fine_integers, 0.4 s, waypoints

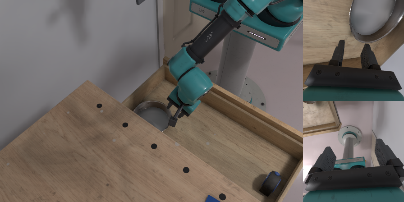R 583 -194 381, 0 0 -100, 0 -100 0, 94. L 689 91 84, 2 -34 -94, 4 -94 34, 40. Camera 1183 440 957, -43 -41 -81, -64 77 -5
58259,-19416,38143,-31415,-4,0,9400,68922,9108,8360,27905,554,150,4047

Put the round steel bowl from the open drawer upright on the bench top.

58259,-19420,38143,-31415,-4,0,9400,72145,9672,6295,27689,3235,634,4047
